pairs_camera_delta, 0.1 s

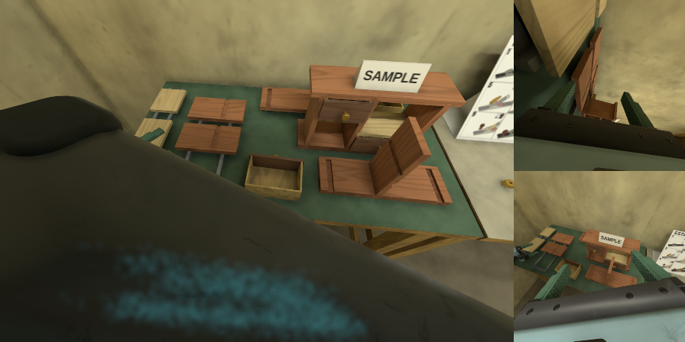R 313 -79 103, -18 -46 87, 92 -38 -1, 110. L -274 -79 591, 58 -63 52, 7 -60 -80, 84. Base. Head 28 58. Camera 536, 0 -53 -85

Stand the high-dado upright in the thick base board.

R: position x=+0 y=+0 z=+0 | L: position x=+0 y=+3 z=+5 rotation rx=-0.2 ry=-0.1 rz=+0.0 | base forward=+0 left=+0 turn_left=+0.0 | head pan=+0.2 tilt=-0.1
